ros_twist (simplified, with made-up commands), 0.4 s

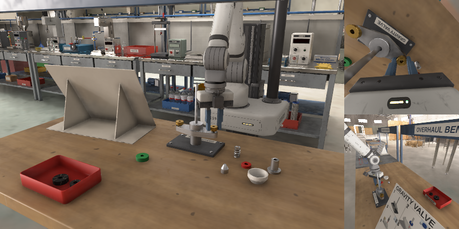R 456 80 88, 0 0 -100, -65 76 0, 27. Base. Camera 1275 421 420, -81 -50 -31, -52 85 -1

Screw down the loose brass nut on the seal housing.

twist: {linear: {x: 0.000, y: 0.000, z: 0.000}, angular: {x: 0.00, y: 0.00, z: 0.00}}
gripper: {position: 0.042}
cmd_vel: {linear: {x: 0.000, y: 0.000}, angular: {z: 0.000}}
